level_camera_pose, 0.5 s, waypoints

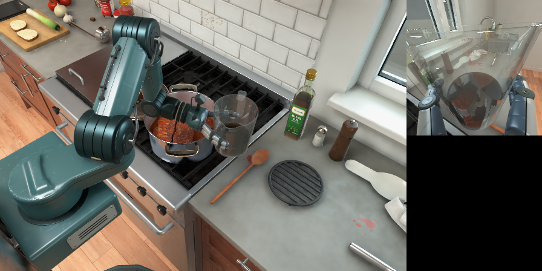R 72 655 622, 94 20 -27, -28 2 -96, 106, tips 0 -59 123, 10 65 122, -10 61 124. Camera 900, 0 74 67, 100 0 0
R518664406594520473472502404106t500500500i500500500m500500500

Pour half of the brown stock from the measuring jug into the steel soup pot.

R505660435597518485481521404094t500538503i500463507m500466505
